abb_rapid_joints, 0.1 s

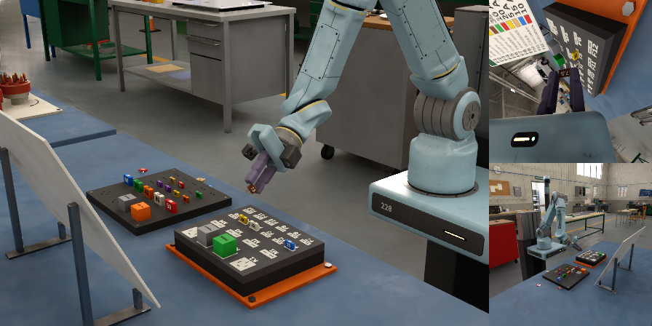R joints -4 29 -23 136 -28 -58 -46, 551 -52 98, 81 20 -56, -56 -4 -83, 18. Torso joints 509. Base. Camera 1204 792 537, -56 -75 -35, -80 60 -2
MoveAbsJ [-3.5,29.0,-22.6,136.5,-27.6,-57.6,-46.0], vmax, fine, tool0;
g_MoveTo 17.9;
Set_torso [509.3];
Set_base [0.0,0.0,0.0];

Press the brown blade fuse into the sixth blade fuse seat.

MoveAbsJ [-3.5,27.6,-19.8,135.6,-24.8,-49.9,-36.5], vmax, fine, tool0;
g_MoveTo 0.0;
Set_base [0.0,0.2,0.0];
